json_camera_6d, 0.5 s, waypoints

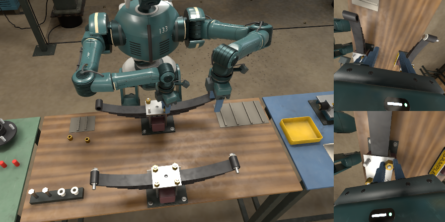R -4 -12 1126, -1 64 77, 45 69 -57, 23. L 176 -33 927, -1 64 77, 14 76 -63, 57. Base. Camera 1004, 1 -64 -77
{"right": {"position": [-0.004, -0.012, 1.126], "rotation": [0.894, -0.339, 0.293, 0.448, 0.691, -0.568], "gripper": 0.023}, "left": {"position": [0.176, -0.033, 0.927], "rotation": [0.991, -0.100, 0.093, 0.136, 0.764, -0.631], "gripper": 0.057}, "base": [0.000, 0.000, 0.000]}

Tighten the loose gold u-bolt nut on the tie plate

{"right": {"position": [-0.004, -0.012, 1.126], "rotation": [0.777, -0.483, 0.404, 0.629, 0.607, -0.485], "gripper": 0.030}, "left": {"position": [0.176, -0.033, 0.927], "rotation": [0.991, -0.100, 0.093, 0.137, 0.764, -0.631], "gripper": 0.057}, "base": [0.000, 0.000, 0.000]}
